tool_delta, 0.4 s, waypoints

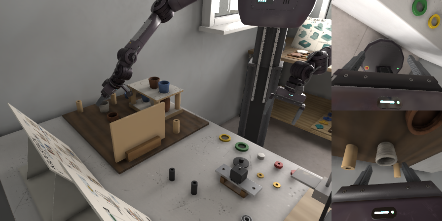R -329 545 1094, -62 77 17, -27 0 -96, 76. L 484 533 889, -26 96 -11, -90 -20 40, 110. Base. Camera 1322, -1 49 87, 100 1 0

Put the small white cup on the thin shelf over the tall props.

R520501522500500500500 L500500500 B500500500
